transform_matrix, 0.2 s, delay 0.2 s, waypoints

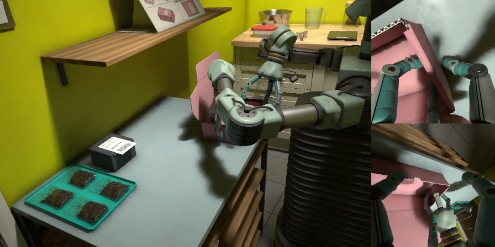R 347 149 940, 19 42 -89, 2 90 43, 116, tips 0 -66 146, 57 32 147, -57 33 147. L 461 253 843, 0 0 -100, -10 99 0, 43, tips 0 30 146, 25 -15 146, -26 -15 146. Base. Camera 87 1147 1413, 45 -75 -48, -88 -47 -8
right matrix: -0.982 0.019 0.185 0.347 0.097 0.901 0.422 0.149 -0.159 0.433 -0.888 0.940; gripper: 0.116; thumb: 0.000 -0.066 0.146; index: 0.057 0.032 0.147; middle: -0.057 0.033 0.147
left matrix: -0.995 -0.105 0.002 0.461 -0.105 0.995 0.003 0.253 -0.003 0.003 -1.000 0.843; gripper: 0.043; thumb: 0.000 0.030 0.146; index: 0.025 -0.015 0.146; middle: -0.026 -0.015 0.146
base: 0.000 0.000 0.000

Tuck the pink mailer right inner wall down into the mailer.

right matrix: -0.992 0.017 0.122 0.387 0.080 0.841 0.536 0.075 -0.093 0.541 -0.836 0.955; thumb: 0.000 -0.065 0.146; index: 0.056 0.032 0.147
left matrix: -0.995 -0.104 0.002 0.461 -0.104 0.995 0.003 0.249 -0.002 0.003 -1.000 0.842; index: 0.026 -0.015 0.146
base: 0.000 0.000 -0.001
